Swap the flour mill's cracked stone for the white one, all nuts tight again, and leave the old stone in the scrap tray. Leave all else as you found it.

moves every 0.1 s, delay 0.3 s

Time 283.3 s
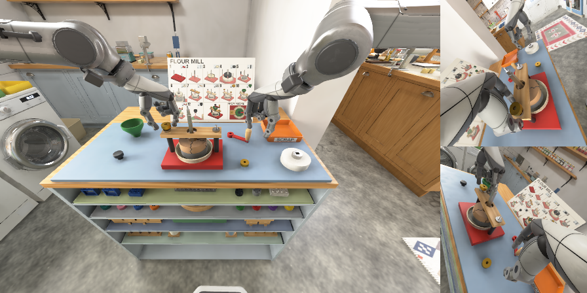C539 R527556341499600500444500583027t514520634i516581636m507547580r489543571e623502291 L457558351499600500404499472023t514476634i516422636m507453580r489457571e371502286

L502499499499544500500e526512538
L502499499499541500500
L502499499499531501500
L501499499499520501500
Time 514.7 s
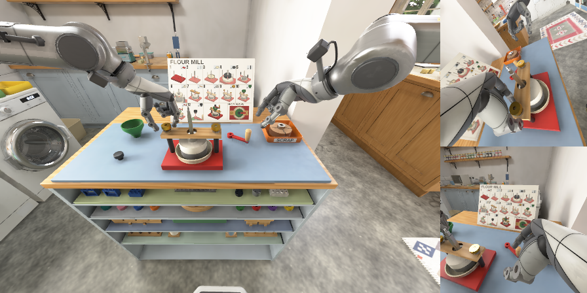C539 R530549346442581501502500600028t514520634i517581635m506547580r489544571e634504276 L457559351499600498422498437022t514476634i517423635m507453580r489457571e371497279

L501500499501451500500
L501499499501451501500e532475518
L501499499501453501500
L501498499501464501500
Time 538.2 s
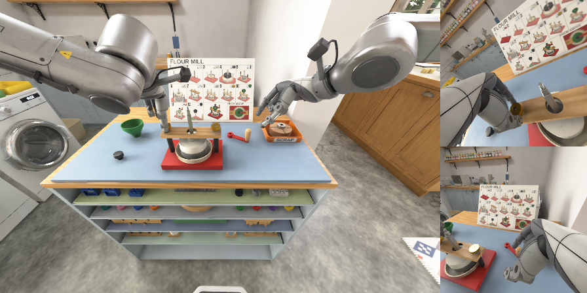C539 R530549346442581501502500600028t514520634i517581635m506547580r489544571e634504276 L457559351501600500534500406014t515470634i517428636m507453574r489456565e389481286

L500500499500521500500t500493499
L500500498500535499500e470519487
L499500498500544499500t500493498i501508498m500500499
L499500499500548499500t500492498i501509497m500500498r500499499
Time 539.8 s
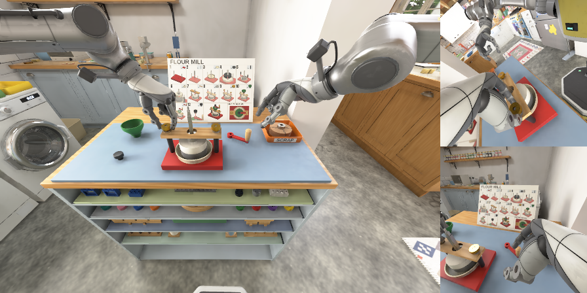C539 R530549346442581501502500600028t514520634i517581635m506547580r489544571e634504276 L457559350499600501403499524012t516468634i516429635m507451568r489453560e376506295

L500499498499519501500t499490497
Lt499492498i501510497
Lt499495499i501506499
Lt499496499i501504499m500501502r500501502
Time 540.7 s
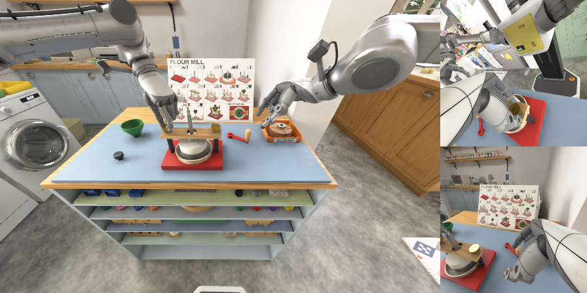C539 R530550346442581501502500600028t514520634i517581635m506547580r489544571e634504276 L457560350499600500426500567013t515470634i517429635m507452570r489454562e384510306

Li500499500m500500499
Lt500501500i500499500
Lt500504500i500496500
Lt499505500i500496500m500501505r500502505
Li500496500m500502508r500503507
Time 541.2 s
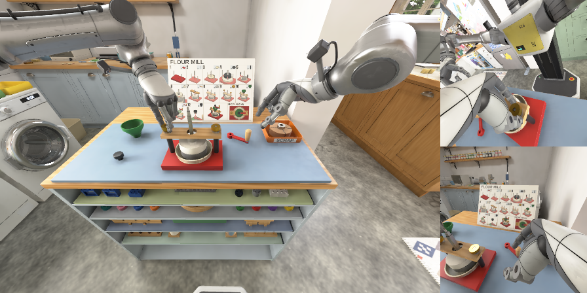C539 R530550346442581501502500600028t514520634i517581635m506547580r489544571e634504276 L457560350499600500426500567016t515471634i516427635m507451568r489453560e384510306

Lm499502508r500502508
L500499499500497500500m499500506r500501506
L500499499500491500500m499500504r500501504
L500499499501481500500e490494487
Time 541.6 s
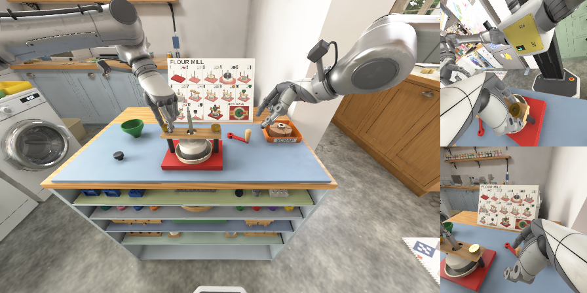C539 R530550346442581501502500600028t514520634i517581635m506547580r489544571e634504276 L457560350499600500426500567022t514476634i516423635m507453575r489456567e384510306

L499499499501467500500m500500502r500500501
L499499498501456500500r500500501e477489467
L499499498500452499500
L499498498501451499500e481486463
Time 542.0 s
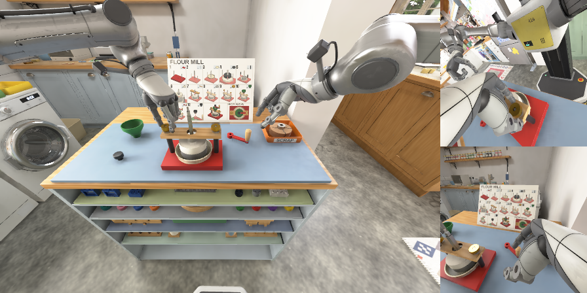C539 R530550346442581501502500600028t514520634i517581635m506547580r489544571e634504276 L458560350499600500410499544023t514476634i516422635m506453579r489457570e379508300

L499498499501451500500
L500499499501451500500
L500499499501452499500e496482474
L501499498502452499500
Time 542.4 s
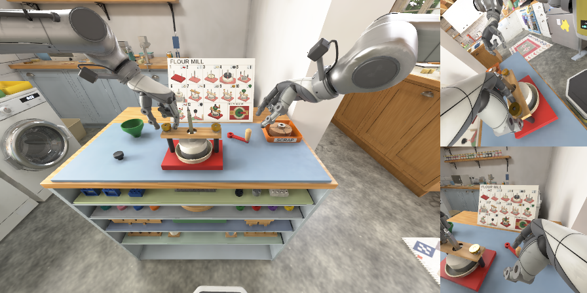C539 R530549346442581501502500600028t514520634i517581635m506547580r489544571e634504276 L457559350498600498403498477023t514476634i516422635m507453580r489457571e372502286

L501498498502452500500
L502499498502452500500
L501499499502451500500
L501499499501451500500e526480515
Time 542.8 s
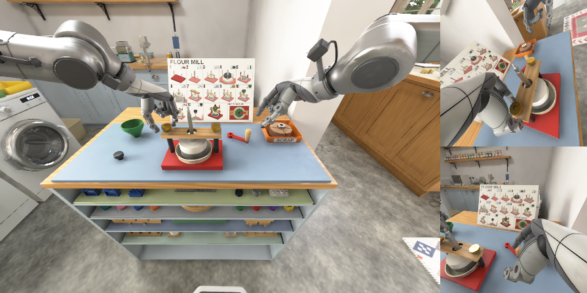C539 R530549346442581501502500600028t514520634i517581635m506547580r489544571e634504277 L457560351500600498439498421023t514476634i516422635m507453580r489457571e371495278

L501499499501451501500
L501499499501457501500
L501498499501469501500e531480515
L500498499501482501500
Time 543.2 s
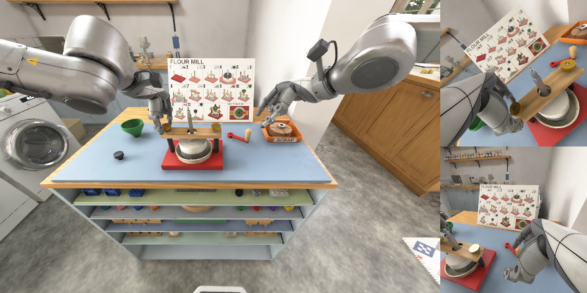C539 R530549346442581501502500600028t514520634i517581635m506547580r489544571e634504277 L457560350502600498504498400023t514476634i516422635m507453580r489457571e380488283

hold
hold
L499499499500500501500
hold
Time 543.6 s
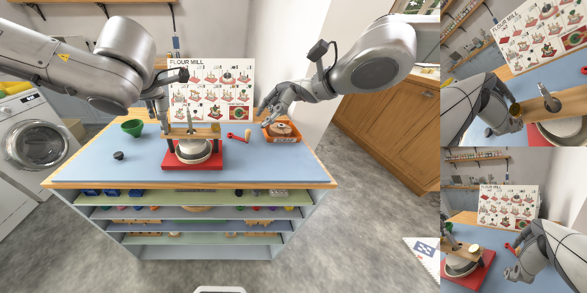C539 R530550346442581501502500600028t514520634i517581635m506547580r489544571e634504276 L457560350501600500534499406023t514476634i516422635m507453580r489457571e388483286

hold
Lt501497500i500503500
Lt501495500i500505500
hold
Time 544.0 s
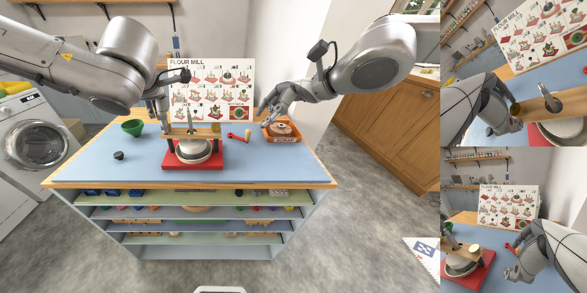C539 R530550346442581501502500600028t514520634i517581635m506547580r489544571e634504276 L457560351501600500534500406023t514476634i516422635m507453580r489457571e389482286

Lt501496500i500505500
Lt501496500i500505500
Li500505500
Lt500497499i500504499
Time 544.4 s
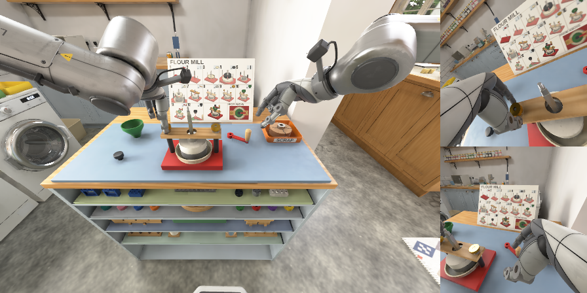C539 R530550346442581501502500600028t514520634i517581635m506547580r489544571e634504276 L457560351500600500534500406015t515471634i517427636m507453580r489457571e389482286

Lt500493498i501508498m500500498r500499498
Lt501488497i502513496m500500496r500500497
Lt501488497r500500497
Lt501487497i502513497m500500497r500500497
L500499499500501500500t501486496i501513496m500500497r500500497
L500499499500503500500t501486496m500500497r500500497
L500499499500508500500t501487496m500500497r500499497
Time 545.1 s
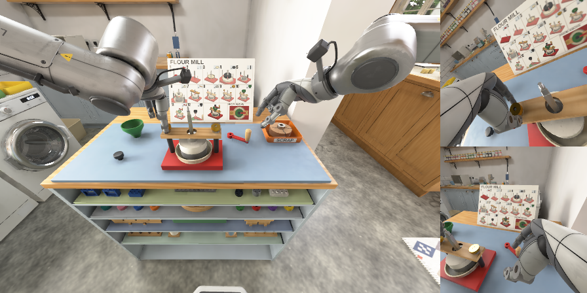C539 R530550346442581501502500600028t514520634i517581635m506547580r489544571e634504276 L457560351500600500534500406013t515470634i517429635m507453576r489457568e389482286

L500499499500514500500t501489497i502511497m500500497r500499497
L500499499500517500500t500494499i501507499m500500497r500499497
L500499499500518499500t500495499m500499497r500499498
L500499499500519499500t500495499
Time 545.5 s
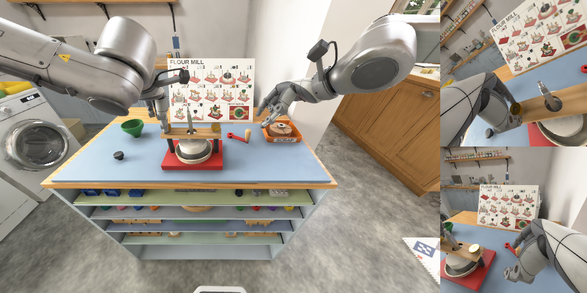C539 R530550346442581501502500600028t514520634i517581635m506547580r489544571e634504276 L457560351500600499527499404012t515469634i516428635m507453572r489456564e386484285

L500499499500519499500t500494499m500499500r500499500
L500499499500519500500t500493499e487509492
L500499499500519500500t500493499i502508498
L500499499500519499500t500493498
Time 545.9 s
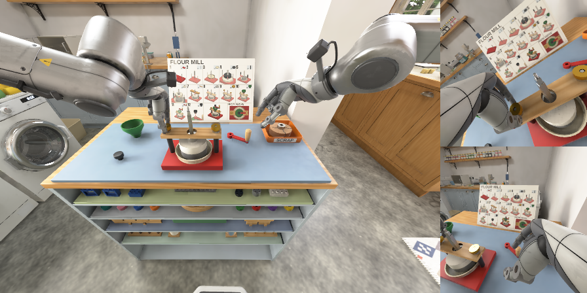C539 R530550346442581501502500600028t514520634i517581635m506547580r489544571e634504276 L458560351500600499500499400014t515470634i516428636m507452569r489455562e379489283

L500500499500518499500t500493498i502509498m500500499r500500499
L499500499500518499500t500492498i501509498
L499500499500518500500t499493498i500507498r500499499
L500499499500519500500t500492498i501509498e495503496
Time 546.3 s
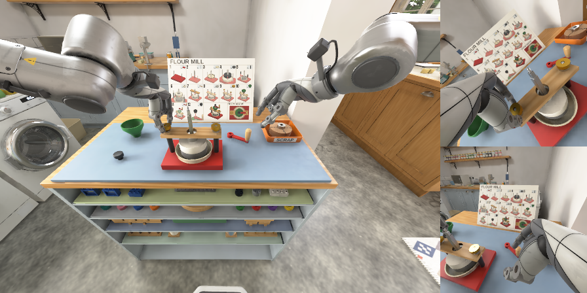C539 R530549346442581501502500600028t514520634i517581635m506547580r489544571e634504276 L458559351500600499474499404013t515469634i517429635m507452570r489454562e374492280

L500499499500519500500t500491498i502510498
L500499499500519499500t500489497i502511497m500499499
L500499499500519499500t499491498i501510498
L500499498500519500500t499494499i500506499
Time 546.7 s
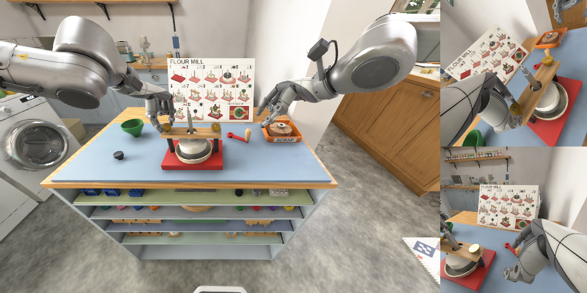C539 R530549346442581501502500600028t514520634i517581635m506547580r489544571e634504276 L458559351500600499449499414013t515469634i516429635m507452569r489453561e372494278

L500499498500518500500t499495499m500501501r500501500
L499500499500518500500t499495499i501506498m500501502r500501501
L499500499500519500500t499495499e502502508
L499500499500519500500t499495499r500500501
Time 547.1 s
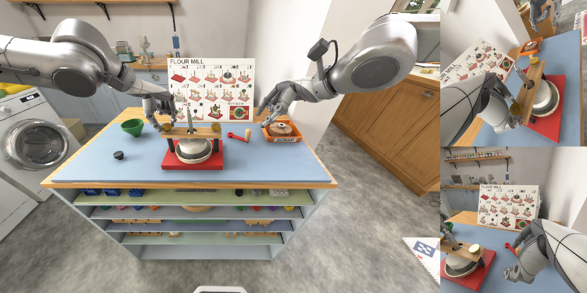C539 R530549346442581501502500600028t514520634i517581635m506547580r489544571e634504276 L458559350500600499428500431013t515469634i516429636m507451568r489453561e371497278

L500499499500519500500t499495499m500500501
L500499499500519501500t498495499
L500499499500519500500t498495499i501507499
L500499499499519500500t498495499
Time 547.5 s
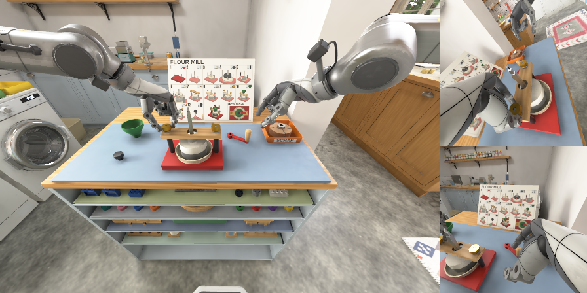C539 R530550346442581501502500600028t514520634i517581635m506547580r489544571e634504276 L458560350500600500412500452013t515469634i516428635m507452569r489454562e370499281

L500499499499519500500t499494498i502508498
L500500499500519500500t498495498i501507498m500500499
L500500498500518500500t498495499e507505514
L500499498500519500500t498495499m500500501
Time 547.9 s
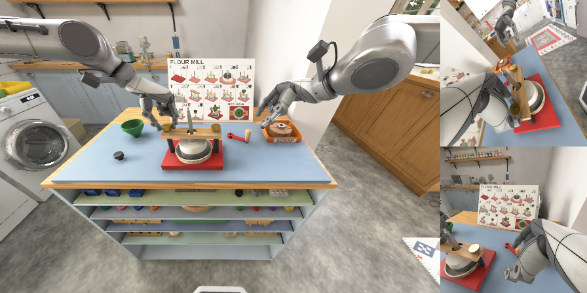C539 R530550346442581501502500600028t514520634i517581635m506547580r489544571e634504276 L458560350500600499403499478013t515469634i516429635m507452570r489454562e372502286

L500499499500519500500t498495499m500500501
L500500499499518500500t498494499i501506499
L500499499499518501500t498493499
L500499499500519500500t498492498i501508498m500500499e512503517
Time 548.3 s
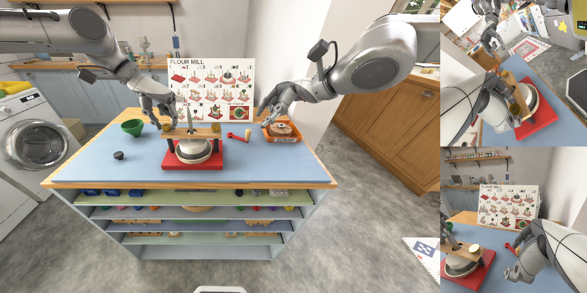C539 R530549346442581501502500600028t514520634i517581635m506547580r489544571e634504276 L458559350500600500400500505013t515470634i516429635m507452570r489454562e374504291

L500500499500519500500t498494498i501507498m500499499r500500499
L500500499500518500500t498492498i501508498
L500499499500519501500t498494498i501506499m500499499
L499499499500519501500t498493498
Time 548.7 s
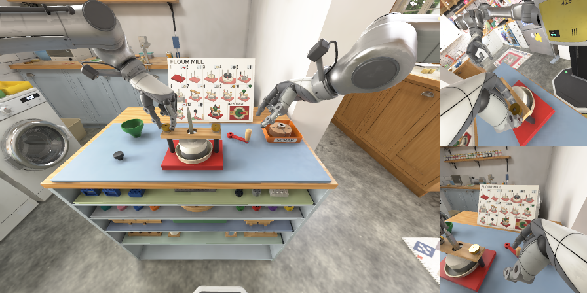C539 R530549346442581501502500600028t514520634i517581635m506547580r489544571e634504276 L458560350500600500405500531012t515469634i516429635m507452570r489454562e378506297

L500500499500519500500t498492498i502508498
L500499499500516500500t497495499i501506499m500501501e514503514
L500499499500511501500t497494499i501507499r500500501
L500499499500507501500t498494499i501506499
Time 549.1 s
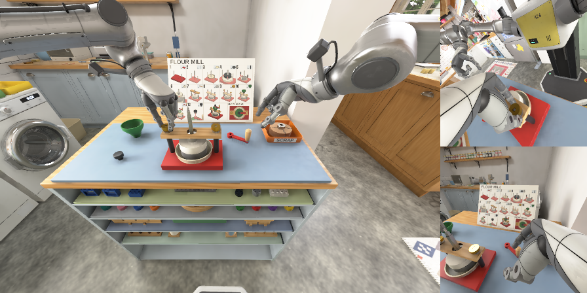C539 R530550346442581501502500600028t514520634i517581635m506547580r489544571e634504276 L457560350499600500417499555013t515469634i516429635m507451568r489454561e382508303

Lt498494498
Lt498494498m500500501
Lt498494498
Lt498494499
